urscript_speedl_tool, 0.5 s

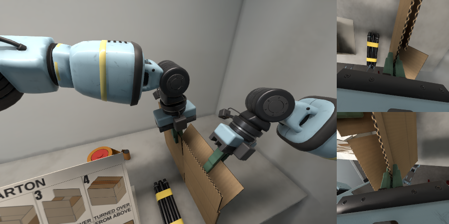R 112 321 206, -50 84 -20, 79 54 29, 3. L 31 312 304, 12 99 5, 93 -13 35, 3. Base. Head 0 34. Camera 1365, 0 56 83, 100 0 0

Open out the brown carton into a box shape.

speedl(in_tool([-0.015, 0.047, -0.029, 0.00, 0.00, 0.00]), a=5) # right
rq_move(255) # right
speedl(in_tool([-0.019, 0.000, 0.001, 0.00, 0.00, 0.00]), a=5) # left
rq_move(255) # left
set_base([0.000, 0.000, 0.000])
set_head([0.00, 0.00])
